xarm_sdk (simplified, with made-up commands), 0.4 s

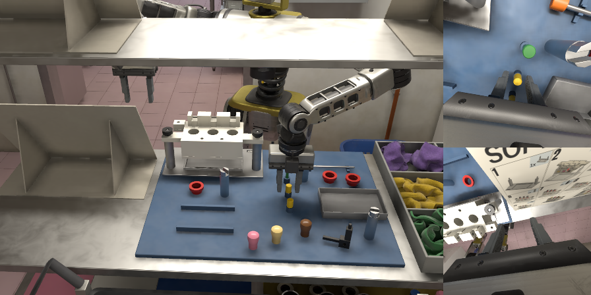R 491 -201 1111, 0 0 -100, 34 -94 0, 54. L 478 231 923, 0 0 -100, -34 94 0, 36. Base. Camera 1380 448 1637, -77 -35 -54, -40 91 -2
right.set_servo_cartesian([490.7, -200.7, 1111.4, 180.0, -0.3, 20.0])
right.set_gripper_position(417)
left.set_servo_cartesian([478.3, 231.3, 922.7, -180.0, -0.1, -160.0])
left.set_gripper_position(275)
base.move(0.0, 0.0, 0.0)

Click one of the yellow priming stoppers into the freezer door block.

right.set_servo_cartesian([490.8, -200.9, 1111.3, 180.0, -0.3, 20.0])
left.set_servo_cartesian([478.2, 231.7, 927.4, -179.9, -0.1, -160.0])
left.set_gripper_position(0)
